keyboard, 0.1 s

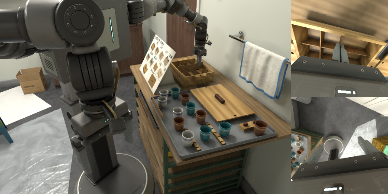R -108 359 347, 0 100 0, -70 0 -72, 110. L 343 626 1416, 0 100 0, 25 0 -97, 2. Base. Camera 718, -3 53 85, 100 7 0

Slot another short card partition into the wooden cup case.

L> f2 x2
